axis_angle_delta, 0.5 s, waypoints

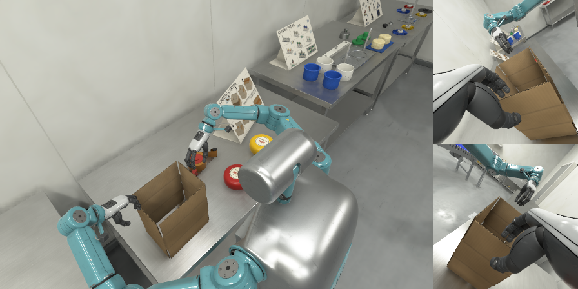R 483 -80 1088, -12 21 -97, 8 98 21, 46, tips 15 17 124, 21 77 126, 4 77 125. L 510 251 1088, -9 -28 -96, -20 95 -26, 45, tips 15 -17 124, 21 -77 125, 4 -77 125. Base. Camera -83 457 1946, 47 -54 -70, -78 -62 -4

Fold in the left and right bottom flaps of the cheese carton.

right position: -0.7 -3.3 -1.3; rotation: 0.65 -0.42 -0.64 23.3; gripper: 4.6; thumb: 0.0 0.0 0.0; index: 0.0 0.0 0.0
left position: -0.2 2.8 -2.2; rotation: -0.84 -0.54 0.04 19.5; gripper: 4.5; thumb: 0.0 0.0 0.0; index: 0.0 0.0 0.0
base: 0.0 0.0 0.0
